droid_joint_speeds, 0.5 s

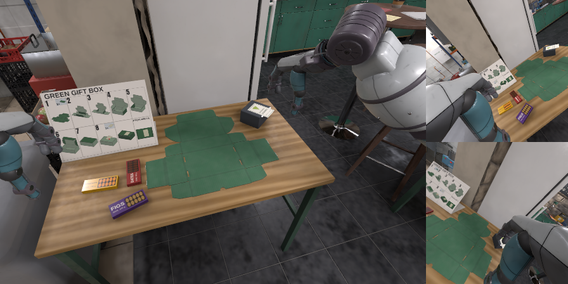R joints 73 36 -37 115 39 -98 42, 731 -150 1149, 7 2 -100, 99 7 7, 89, tips 22 3 153, 30 112 155, 6 112 154. L joints 38 70 4 119 69 -80 21, 617 456 1173, 7 -4 -100, -99 12 -8, 89, tips 22 -3 153, 30 -112 155, 6 -112 154. Torso joints 507. Base. Camera 243 205 1505, 71 -20 -68, -28 -96 -1

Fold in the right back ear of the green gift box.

[-0.17, 0.00, -0.03, -0.22, -0.15, 0.55, -0.22, 0.39, 0.000, 0.010, 0.000, 0.000, -0.011, 0.000, 0.000, -0.012, 0.000, 0.24, -0.35, -0.40, -0.24, -0.23, 0.30, -0.28, 0.39, 0.000, -0.011, 0.000, 0.000, 0.011, 0.000, 0.000, 0.012, 0.000, 0.001, 0.000, 0.000, 0.000]
